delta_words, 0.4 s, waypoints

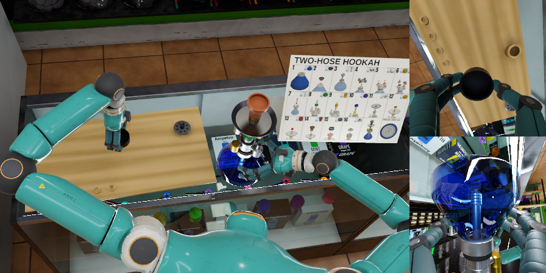R 212 1106 635, -86 42 29, -30 2 -95, 94, tips 0 -56 145, 12 61 147, -12 48 146. L -177 1053 658, 0 100 1, 18 -1 98, 48, tips 0 32 145, 12 -32 146, -12 -33 146. Base. Camera 1190, 6 84 54, 100 -7 0

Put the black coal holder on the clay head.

R left 2 down 6 near 1 tipnear 1 close 15t500507501i500496501m500495500 L right 115 up 88 near 4 cw 3 close 15t500486497i500509498m500511498 B500500500
